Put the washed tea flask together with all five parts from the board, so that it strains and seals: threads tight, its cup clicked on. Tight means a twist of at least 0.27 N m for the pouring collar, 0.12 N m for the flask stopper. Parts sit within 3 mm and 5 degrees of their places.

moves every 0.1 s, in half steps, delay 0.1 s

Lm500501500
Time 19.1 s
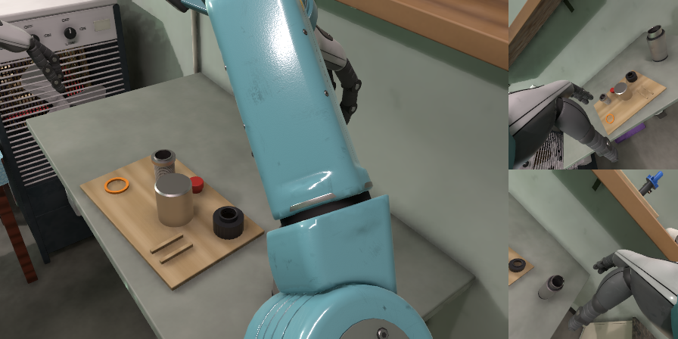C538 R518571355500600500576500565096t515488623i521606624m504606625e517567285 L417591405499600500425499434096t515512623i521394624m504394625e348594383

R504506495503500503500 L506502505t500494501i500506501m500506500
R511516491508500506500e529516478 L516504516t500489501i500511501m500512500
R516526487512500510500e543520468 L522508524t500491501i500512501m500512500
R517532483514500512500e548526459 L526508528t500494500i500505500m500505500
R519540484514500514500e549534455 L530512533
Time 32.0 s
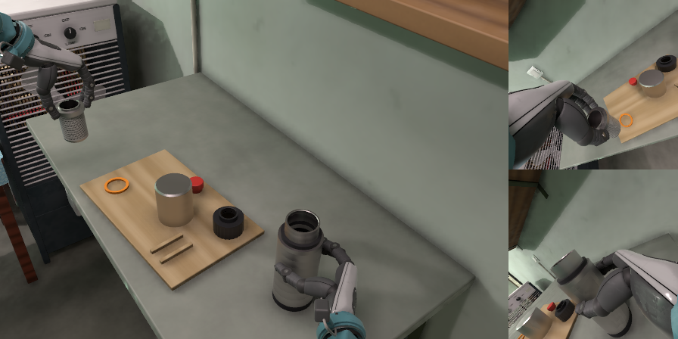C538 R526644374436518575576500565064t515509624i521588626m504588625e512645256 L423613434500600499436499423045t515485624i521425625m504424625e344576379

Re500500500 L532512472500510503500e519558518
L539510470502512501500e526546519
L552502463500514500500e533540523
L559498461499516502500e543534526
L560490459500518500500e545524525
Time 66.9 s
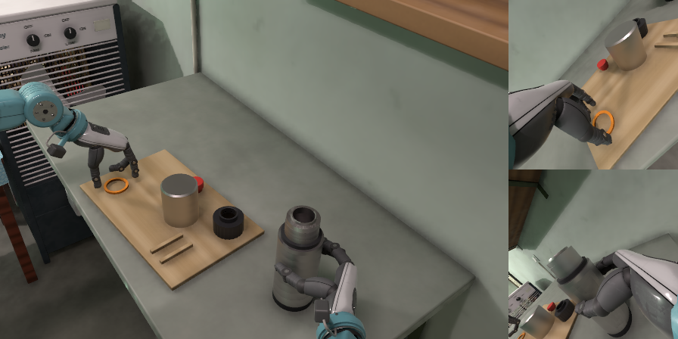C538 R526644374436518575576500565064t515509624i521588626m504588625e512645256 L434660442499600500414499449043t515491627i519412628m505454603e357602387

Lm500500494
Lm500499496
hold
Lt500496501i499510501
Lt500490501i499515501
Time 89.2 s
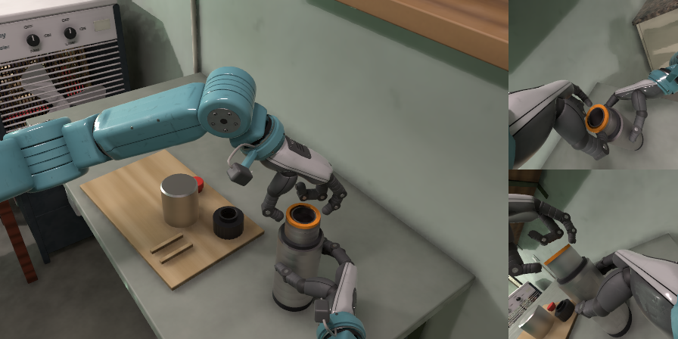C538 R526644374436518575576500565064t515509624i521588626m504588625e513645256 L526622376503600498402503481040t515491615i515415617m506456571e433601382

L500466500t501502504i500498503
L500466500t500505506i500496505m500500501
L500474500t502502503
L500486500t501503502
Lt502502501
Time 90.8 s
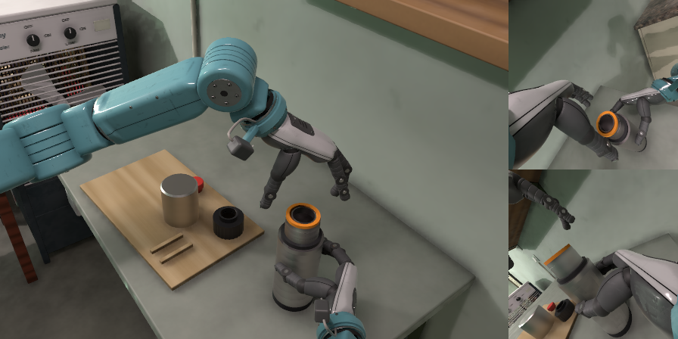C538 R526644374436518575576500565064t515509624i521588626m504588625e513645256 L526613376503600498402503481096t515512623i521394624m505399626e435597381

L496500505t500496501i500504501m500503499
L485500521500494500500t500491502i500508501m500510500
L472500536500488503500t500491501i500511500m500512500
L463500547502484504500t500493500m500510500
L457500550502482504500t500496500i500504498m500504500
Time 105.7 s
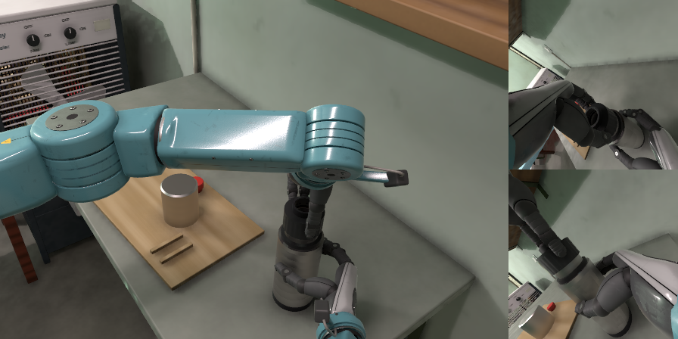C538 R526644374436518575576500565064t515509624i521588626m504588625e512645256 L526621377498600499510499400053t516491625i521422625m504423625e457581357

L501504498500530500500
L501504498499528502500
L501502498499528502500
L500502500499530502500
L501504498500530500500
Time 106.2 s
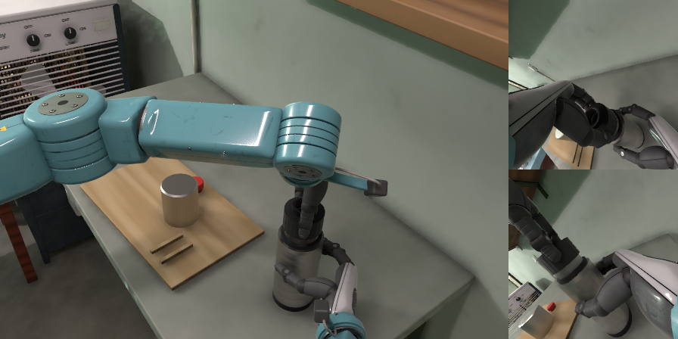C538 R526644374436518575576500565064t515509624i521588626m504588625e512645256 L527621376498600500484499401053t517490625i521422625m504422625e451582365

L500504497500528500500
L500504497500528500500
L501504498497530500500
L500504497497530500500
L500504497500530500500
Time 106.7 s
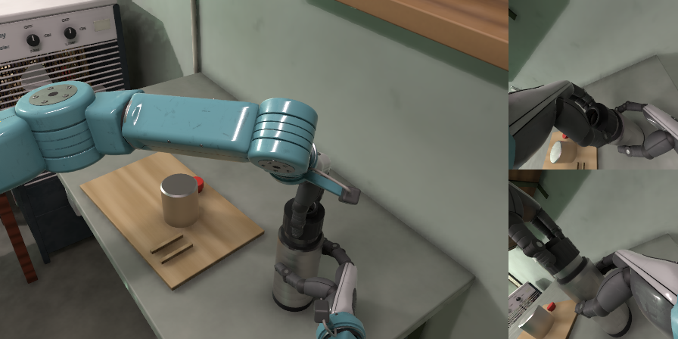C538 R526644374436518575576500565064t515509624i521588626m504588625e512645256 L527621376498600500458499409053t517490625i521422625m504422625e446583372

L500504497500530500500
L500504497499528502500t500472496i499517497
L498504499499528502500
L500504497499530502500
L500504497499530502500
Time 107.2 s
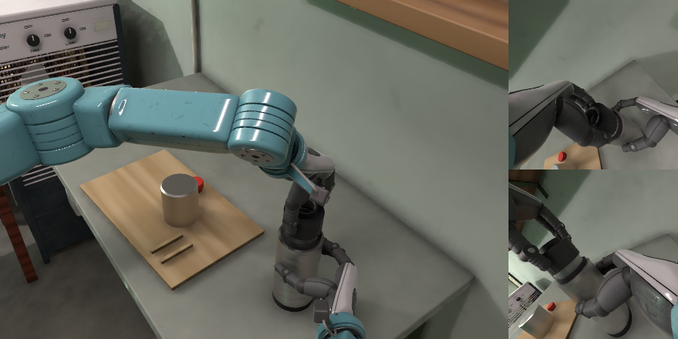C538 R526644374436518575576500565064t515509624i521588626m504588625e512645256 L527621376498600501436499423053t517490625i521422625m504422625e441584377

L500504497500528500500
L500504497500528500500
L500504497499530502500t499472496
L498504499499530502500
L498504499499530502500
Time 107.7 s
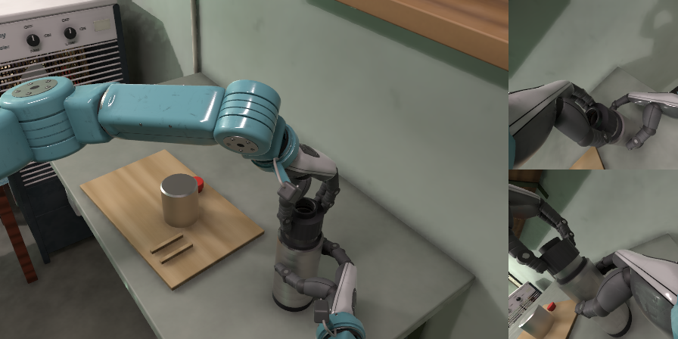C538 R526644374436518575576500565064t515509624i521588626m505588625e512645256 L526621375498600502418499443053t516490625i521422625m504422625e437586380

L498504499499528502500
L500504497500528500500
L498504496500528500500
L497504497499526502500
hold
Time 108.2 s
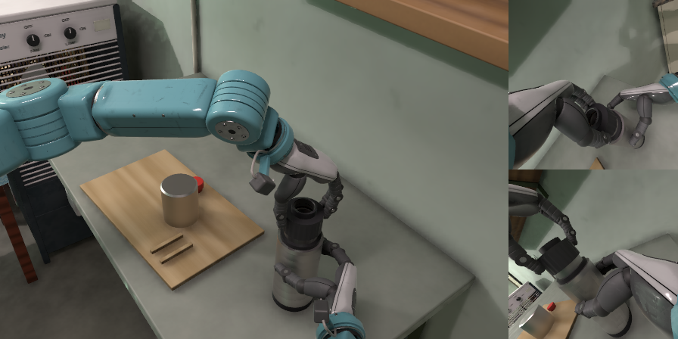C538 R526644374436518575576500565064t515508624i521588626m505588625e512645256 L526621375499600502406500466053t515490625i521422625m504422625e434588383

L500506500
hold
hold
L498504499499506502500
L498504499499516502500
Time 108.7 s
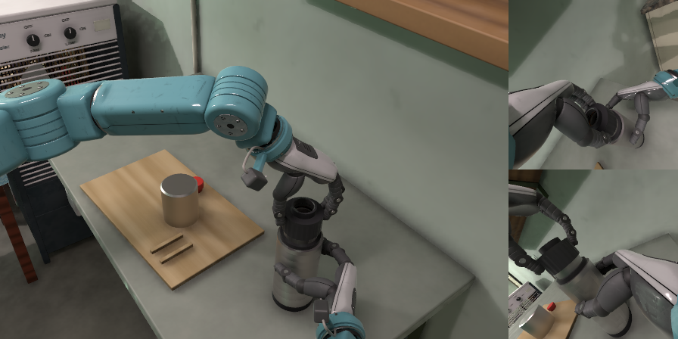C538 R526644374436518575576500565064t515508624i521588626m505588625e512645256 L526621375499600502404500472053t515490625i521422625m504422625e433588383

L498506499499526502500
L498506499499530502500
L498504499499530502500
L498506499500530500500
L498506499500532500500
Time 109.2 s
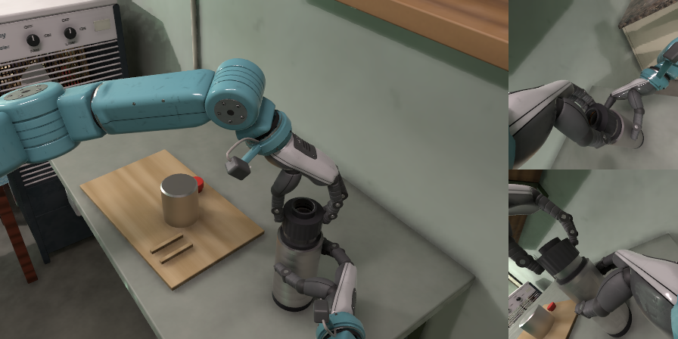C538 R526644374436518575576500565064t515508624i521588626m505588625e512645256 L526621375500600502400500496053t515490625i521422625m504422625e432589384

L497504500499532502500
L498504499499530502500
L498506499500530503500t502472495m501512496
L498506499500530503500
L498504499499532502500
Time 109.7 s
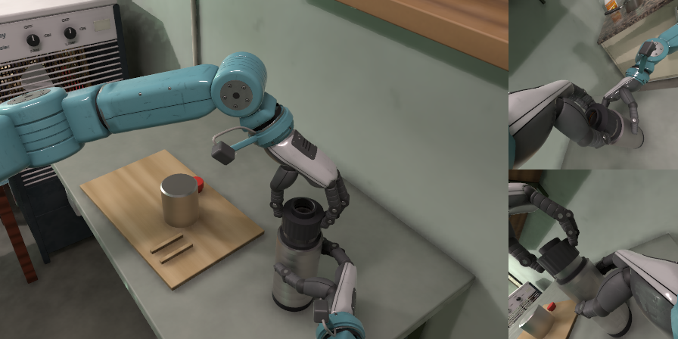C538 R526644374436518575576500565064t515508624i521588626m505588625e512645256 L526621375500600502403500524053t514490625i521422625m504422625e433591383

L499504502500532500500
L499504502500530500500
L498504499499530502500
L498506499500530503500
L498504499502532501500
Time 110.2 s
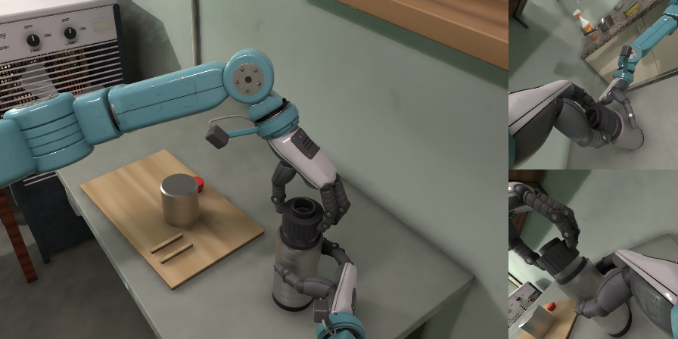C538 R526644374436518575576500565064t515508624i521588626m505588625e512645256 L525621375501600501413500550053t515490624i521422625m505422625e437591380

L498504499500532500500
L499504502499526502500
L500504500499514502500
hold
hold
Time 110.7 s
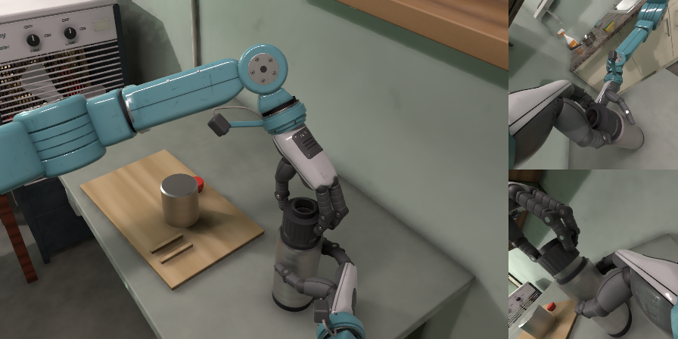C538 R526644374436518575576500565064t515508624i521588626m505588625e512645256 L525621375501600501425500566053t515490624i521422625m505422625e443589375

L500500500500500500500
hold
Lt503472496i499517497
hold
L500500500
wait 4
Lt501484499i500510499m500507499
Lt500499500i500501500m500501500
Lt500501500i500499500m500499500
Lt500501500i500498500m500498500
Lt500501500i500498500m500498500
Lt500502500i500498500m500498500
Lt501507500i500491500m500490500
Lt500505500m500491500
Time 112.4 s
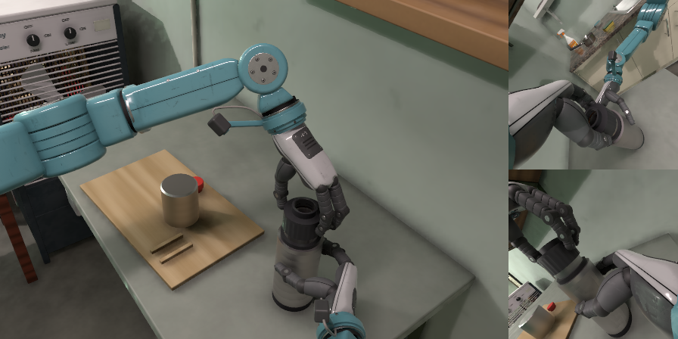C538 R526644374436518575576500565064t515509624i521588626m505588625e512645256 L525621375501600501425500566059t515493624i520419626m504419625e443589375

Lt500502500
Lt500499500
L500502500502496501500
L500504500500488503500t500499500
L500504500499474504500t500499500i501500500
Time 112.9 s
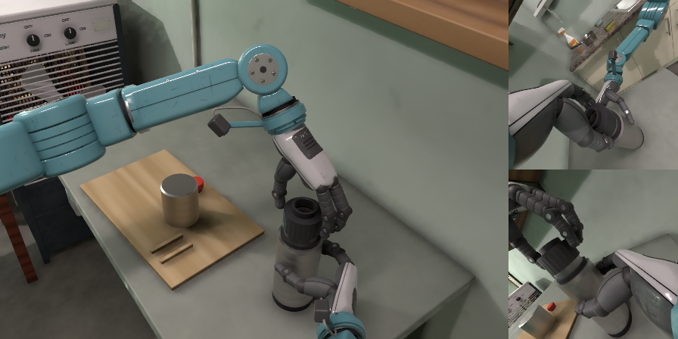C538 R526644374436518575576500565064t515509624i521588626m505588625e512645256 L525621375501600502424499565071t515497624i521411626m504410625e442589376

L500502500499458502500
L502500501500448500500
L502500501500444500500
L503500500500442500500
L500500500498444499500
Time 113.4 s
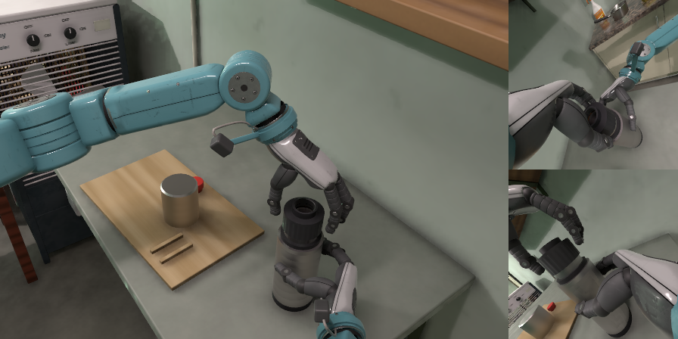C538 R526644374436518575576500565064t515509624i521588626m504588625e512645256 L526622375498600501404498528071t515496624i521411626m504410625e436592381

L500498500498444499500e485490511
L502498501500444500500
L503498500500444500500
L500500500500442500500
L500500500501442498500
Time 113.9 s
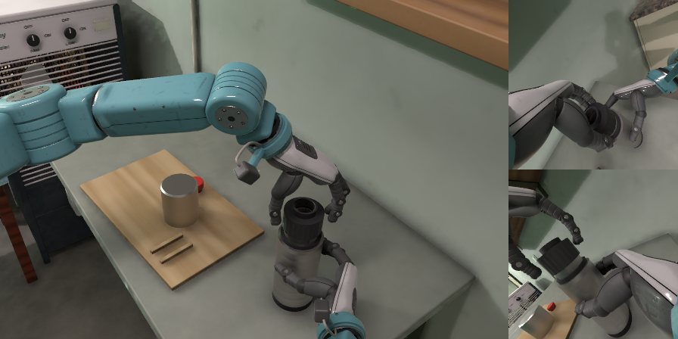C538 R526644374436518575576500565064t515509624i521588626m504588625e512645256 L526621375498600500403499476071t515496624i521411626m504410625e433590383

L500500500501444498500
L502500501500444500500
L502500501500444500500e529484478
L500500500500444500500
L500500500500444500500
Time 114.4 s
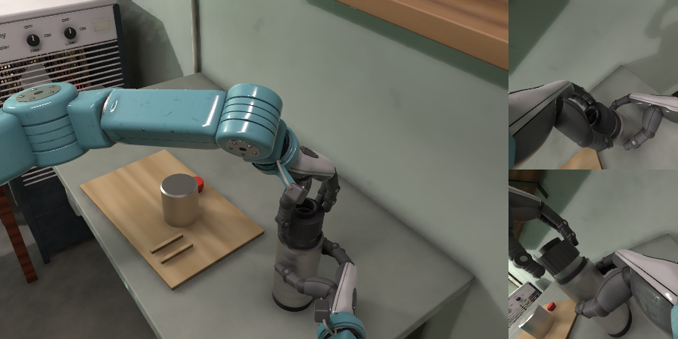C538 R526644374436518575576500565064t515509624i521588626m504588625e512645256 L526621375499600500428499431071t515496624i521411626m504410625e438587379

L502500501500444500500
L502500501502444501500
L499500502502444501500
L499500502500444500500
L500500500500444500500
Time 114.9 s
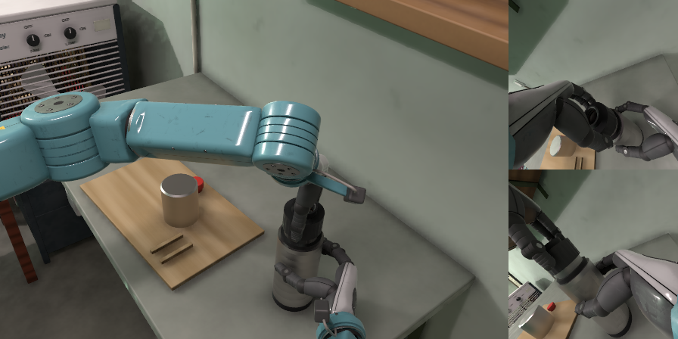C538 R526644374436518575576500565064t515509624i521588626m504588625e512645256 L526621376499600500472499404071t515496624i521411626m504410625e448586370

L500500500502444501500e541480443
L500500500502452501500
L500498503501466498500e521480463
L499500502501480498500
hold
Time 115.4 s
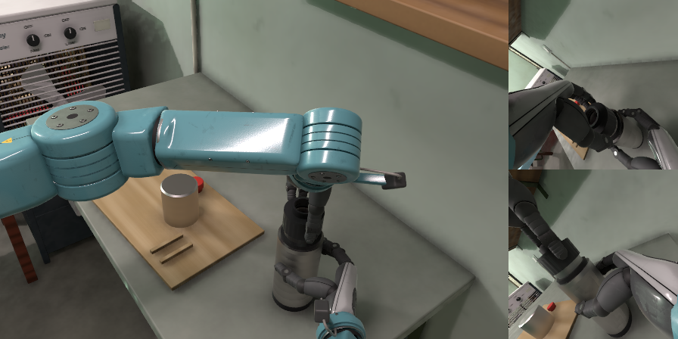C538 R526644374436518575576500565064t515509624i521588626m504588625e512645256 L526621377500600499514500401071t515496624i521411626m504410625e456582357

hold
hold
Lt500495500i500504500m500505500
hold
Li500504500m500505500
Lt500496500i500504500m500505500
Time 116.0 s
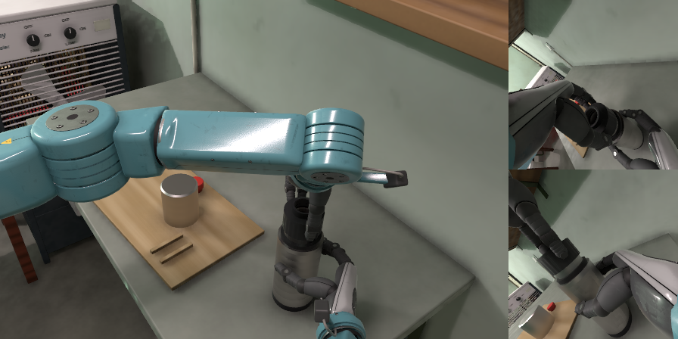C538 R526644374436518575576500565064t515509624i521588626m504588625e512645256 L526621377500600500515500401063t515493624i521414626m504414625e457581356

Lt500501500i500505500m500505500
Lt500501500m500505500
Li500505500m500505500
Li500505500m500505500
Li500505500m499500500
Lt500496500i500502500m500501500
Lt500484499i499507499m500504499
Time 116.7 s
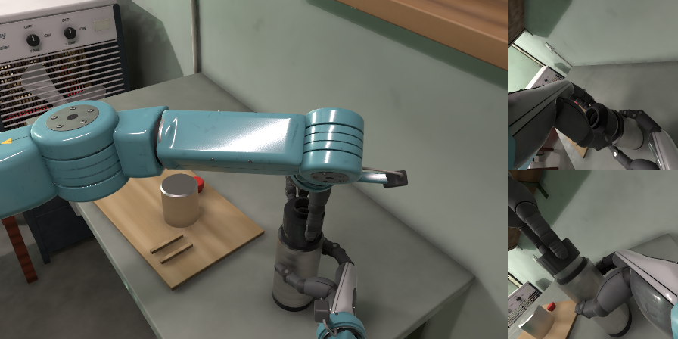C538 R526644374436518575576500565064t515509624i521588626m504588625e512645256 L526621377500600500515500401057t515494624i521422626m504421626e457581356

Lt501474497i499514497m500508498
Lt501472497i499517497m500509498
Lt502472495i499519496m500512497
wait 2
L500500500500504500500t501472496
L500500500500514500500
L500502500500524500500
L500504500500528500500
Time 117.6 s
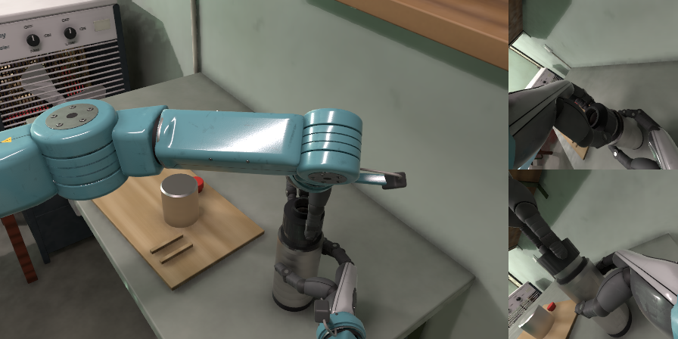C538 R526644374436518575576500565064t515509624i521588626m504588625e512645256 L526621377500600500511500401053t516490624i521422625m503422625e456581358

L501504498499528502500
L501504498499528502500
L501504498500528500500
L498504499500528500500
L498504499500528500500
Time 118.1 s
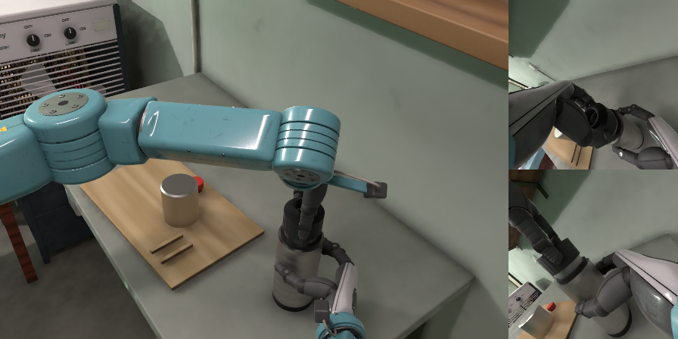C538 R526644374436518575576500565064t515509624i521588626m504588625e512645256 L527621376499600500485500401053t516490624i521422625m503422625e451582366

L500504500500528500500
L500504500499528502500
L500504500499528502500
L500504497500528500500
L500504497500528500500t500472496
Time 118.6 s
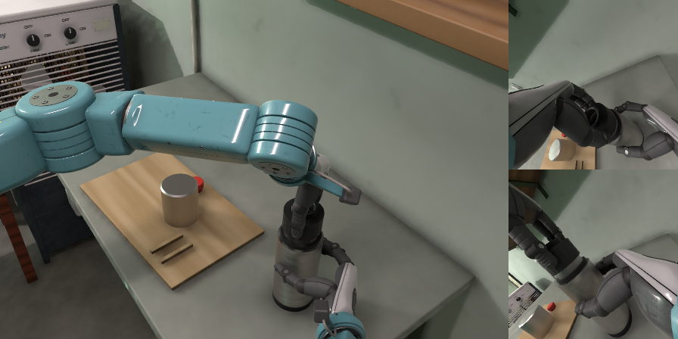C538 R526644374436518575576500565064t515509624i521588626m505588625e512645256 L527621376499600500461500408053t516490624i521422625m503422625e446583372

L498504499500528500500
L500504500500528500500
L500504500499528502500
L498502499499528502500
L498504499500528500500
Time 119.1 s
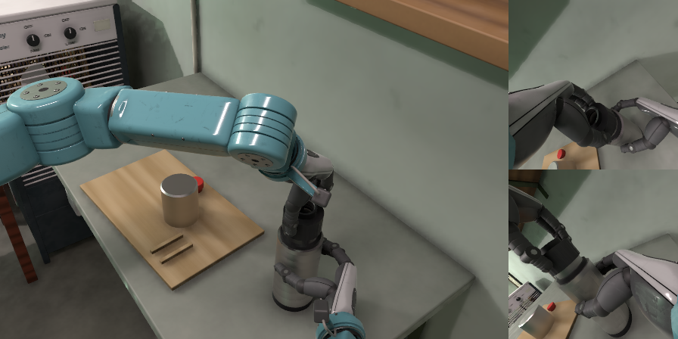C538 R526644374436518575576500565064t515508624i521588626m505588625e512645256 L527621376499600501441500419053t516490624i521422625m503422625e441584377

L498504499498528499500
L498504499497528500500t499472496m501511498
L500504500499526502500
L501504498500528500500
L500504497500528500500
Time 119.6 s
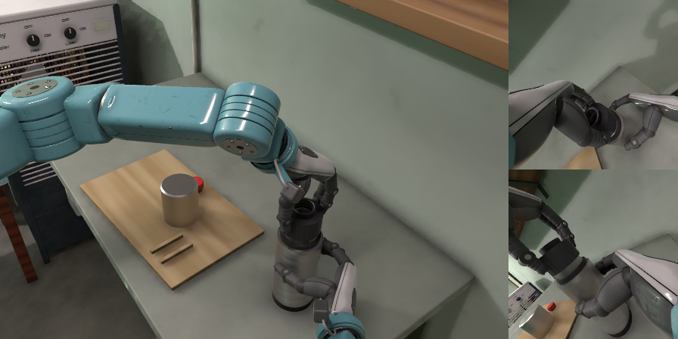C538 R526644374436518575576500565064t515508624i521588626m505588625e512645256 L526621375499600500421499439053t515490625i521422625m503422625e437586380

L498504499499528502500
L498504499499528502500
L498504499500528500500
L497504500500528500500
L498504499499528502500
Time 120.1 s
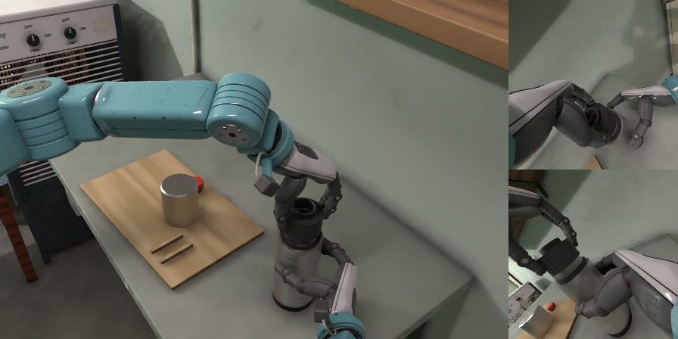C538 R526644374436518575576500565064t515508624i521588626m505588625e512645256 L526621375499600501409500458053t514490624i521422625m503422625e434588383

L500506500499528502500
L500506500499528502500
L497504500499528502500
L497504500499526502500t502472495
L499504502500526500500
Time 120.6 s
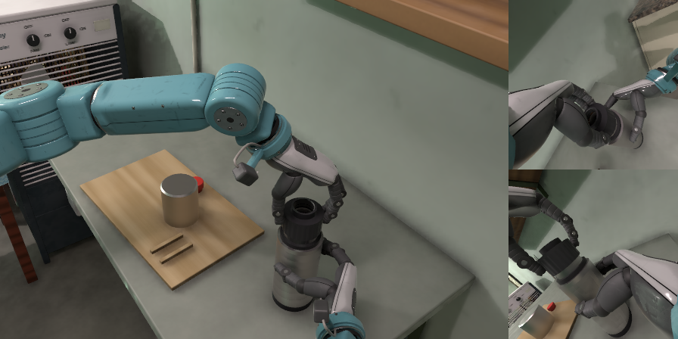C538 R526644374436518575576500565064t515508624i521588626m505588625e512645256 L526622375499600501401499483053t513490624i521422625m503422625e432589384

L498504499500528500500
L497504500499528502500
L499506502499528502500
L500506500499528502500
L498504499499528502500
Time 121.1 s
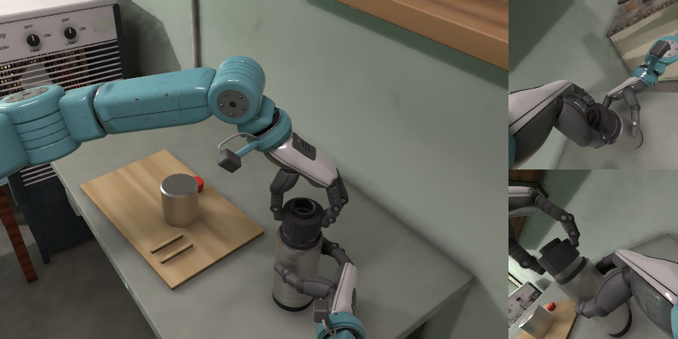C538 R526644374436518575576500565064t515508624i521588626m505588625e512645256 L526622375500600501400500508053t514490624i521422625m503422626e432591383

L497504500499528502500
L497504500499528502500t503473495
L498506499500528500500
L500504500500528500500
L500504500500528503500
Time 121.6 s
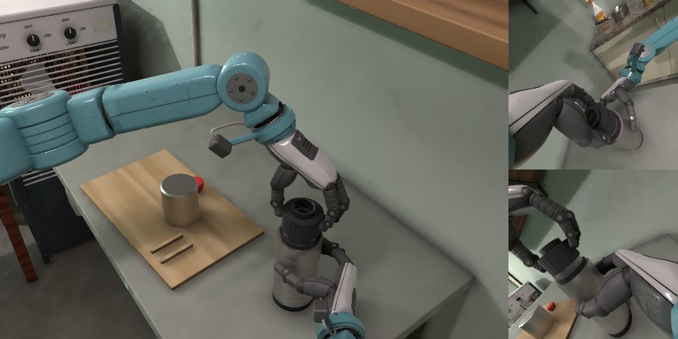C538 R526644374436518575576500565064t515508624i521588626m505588625e512645256 L526622375500600500406500535053t514490624i521422625m503422626e435592382

L498504499500528503500
L497504500499528502500
L497504500499528502500
L498504499502528501500
L498504499502522501500
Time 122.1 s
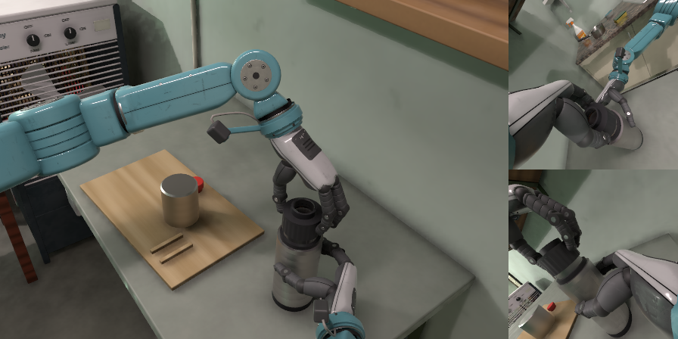C538 R526644374436518575576500565064t515508624i521588626m505588625e512645256 L525622375500600500418500558053t515490624i521422625m503422626e440590377

hold
hold
hold
L500500500500500500500
hold
hold
hold
L500500500500500500500
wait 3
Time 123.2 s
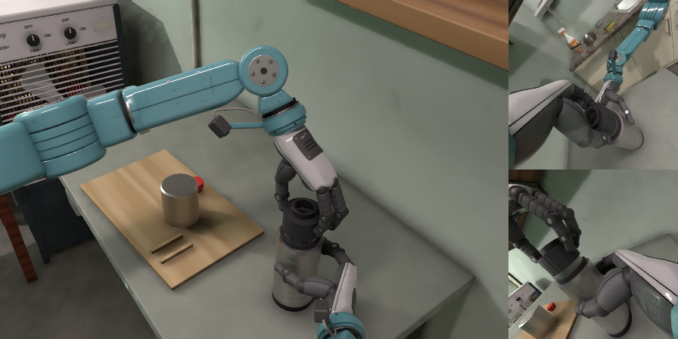C538 R526644374436518575576500565064t515508624i521588626m505588625e512645256 L525622375501600501424500565053t515490624i521422625m503422626e443589375

Lt502479498i500514498m500509498
Lt500493500i500505500m500503500
Lt500501500i500499500m500499500
Lt500501500i500499500
Lt500501500i500498500m500498500
Lt500502500i500498500m500498500
Lt500505500i500494500m500493500
Lt501506500i500491500m501490500
Lt501503500
hold
L500500500500498500500t500499500m500499499
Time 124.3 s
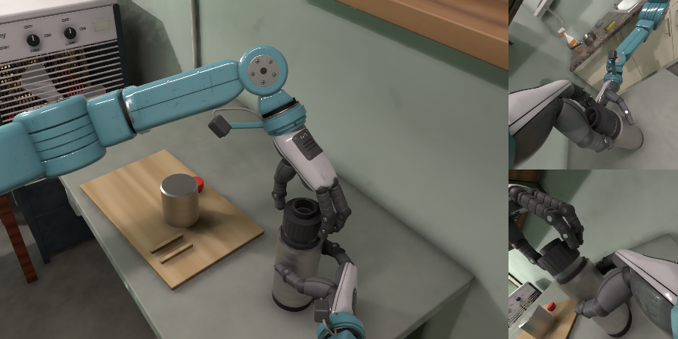C538 R526644374436518575576500565064t515508624i521588626m504588625e512645256 L525622375501600501424500566071t515498624i521412626m504411626e443589375

L500502500500490503500t500499500
L500504500499480504500
L501504498499462502500t500499500
L502502501500448500500
L502498501500440500500
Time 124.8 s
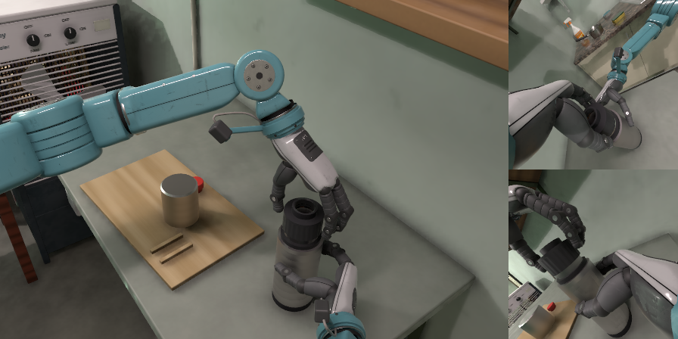C538 R526644374436518575576500565064t515508624i521588626m504588625e512645256 L525622374499600500415499553071t515497624i521411626m504410625e439591378

L502498501500438500500
L500500500500438500500
L500500500500438500500
L502498501500438500500e493482505
L503498503500438500500
